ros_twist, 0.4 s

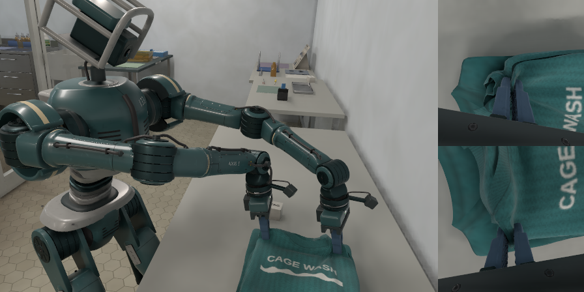R 484 141 898, 21 3 -98, 32 -95 4, 10. L 665 197 894, 21 3 -98, 4 -100 -2, 5. Base. Camera 789 -610 1468, -49 79 -37, 84 54 3

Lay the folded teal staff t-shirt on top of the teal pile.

right_twist: {linear: {x: 0.000, y: 0.003, z: -0.002}, angular: {x: 0.00, y: 0.00, z: 0.00}}
right_gripper: {position: 0.024}
left_twist: {linear: {x: 0.000, y: 0.003, z: -0.001}, angular: {x: -0.01, y: 0.00, z: 0.00}}
left_gripper: {position: 0.019}
cmd_vel: {linear: {x: 0.000, y: 0.000}, angular: {z: 0.000}}
